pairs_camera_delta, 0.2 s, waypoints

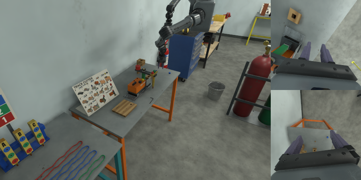R 408 -726 2190, 1 82 57, 95 17 -26, 94. L 277 -248 1878, 2 79 61, 97 13 -20, 35. Base. Camera 1079, -1 -82 -57

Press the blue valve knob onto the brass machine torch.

R: position x=+0 y=+0 z=+0 rotation rx=-0.1 ry=+0.0 rz=+0.0 | L: position x=+27 y=-4 z=+46 rotation rx=+2.0 ry=+0.0 rz=-0.5 grip=+2 | base forward=+0 left=+0 turn_left=+0.0
